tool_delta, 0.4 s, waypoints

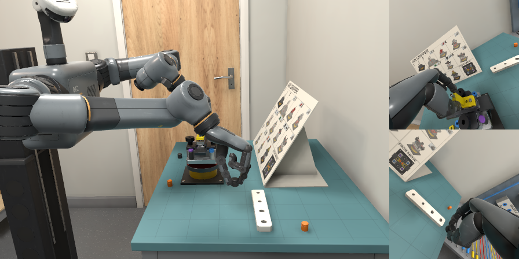R 78 337 708, -1 98 -18, 100 0 -8, 3, tips 17 33 123, 25 59 125, 6 45 64, -14 43 56. L 2 280 1012, 3 100 0, -98 3 -20, 3, tips 16 -34 123, 25 -61 124, 6 -45 63, -14 -43 57. Base. Camera 467, -2 28 96, 100 6 0

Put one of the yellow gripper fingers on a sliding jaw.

R500500500500500500497t506520493i498480492m500500500r500500500 L500501507500500501497t504483494i498517493m500500500r500500500 B500500500
